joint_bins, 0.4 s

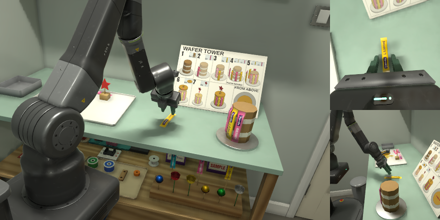R joints 7 45 109 -56 -6 50, 600 -83 60, 51 3 -86, 1 -100 -3, 36. Torso joints 430. Base. Camera -304 -429 561, 82 33 -46, 41 -91 9

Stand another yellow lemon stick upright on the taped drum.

126 135 133 190 105 72 83 128 128 128 128
